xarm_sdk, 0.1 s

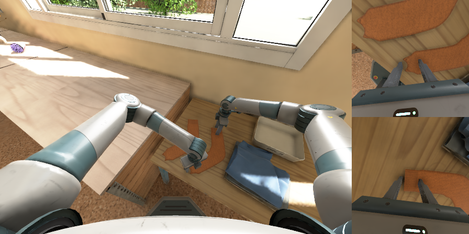R 629 -304 13, -3 0 -100, -98 18 3, 56. L 361 -94 13, 2 -3 -100, 42 -91 3, 56. Base. Head 0 49. Camera 133 -1 728, 66 0 -75, 0 -100 0
right.set_servo_cartesian([628.8, -304.2, 13.3, 178.1, -0.2, -100.1])
right.set_gripper_position(370)
left.set_servo_cartesian([361.3, -93.5, 13.3, 178.2, -0.3, 24.9])
left.set_gripper_position(370)
base.move(0.0, 0.0, 0.0)
head.move(0.1, 48.8)

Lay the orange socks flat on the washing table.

right.set_servo_cartesian([623.6, -302.9, 11.0, 178.1, -0.2, -100.0])
right.set_gripper_position(283)
left.set_servo_cartesian([363.1, -99.1, 10.5, 177.8, -0.1, 24.9])
left.set_gripper_position(284)
